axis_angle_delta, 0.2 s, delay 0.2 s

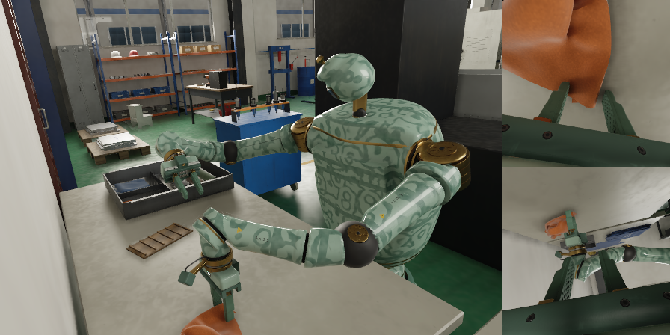R 567 -213 205, 1 86 -50, -100 1 0, 36. L 625 54 15, 0 0 -100, 2 -100 0, 48. Base. Camera 868 639 570, -48 -82 -32, -85 53 -7

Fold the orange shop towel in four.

right position: 0.0 0.0 0.0
left position: 0.0 0.0 -0.3; rotation: 0.11 -0.14 -0.98 0.5; gripper: 3.4
base: 0.0 0.0 0.0
